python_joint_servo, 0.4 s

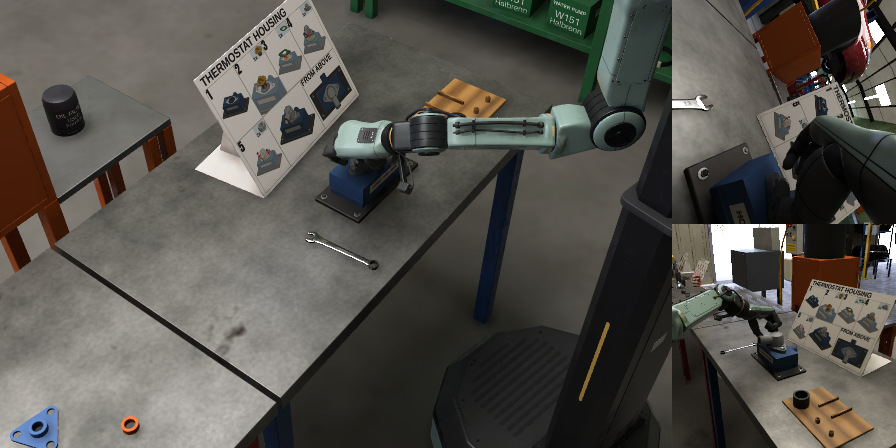R joints -52 -8 101 -42 -54 21, 459 283 88, 42 -25 -87, 78 59 21, 8, tips 22 36 130, 24 74 131, 8 52 90, -13 48 80. Torso joints 844. Camera -530 1148 1276, 53 -44 -72, -65 -76 -1
arm.servo_j([-0.913, -0.145, 1.766, -0.735, -0.947, 0.375])
arm.gripper.move(0.008)
arm.move_thumb(0.022, 0.036, 0.130)
arm.move_index(0.024, 0.074, 0.131)
arm.move_middle(0.008, 0.052, 0.090)
arm.move_ring(-0.013, 0.048, 0.080)
torso.move(0.844)

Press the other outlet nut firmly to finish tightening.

arm.servo_j([-0.901, -0.102, 1.721, -0.723, -0.927, 0.363])
arm.gripper.move(0.000)
arm.move_thumb(0.023, 0.041, 0.128)
arm.move_index(0.024, 0.073, 0.130)
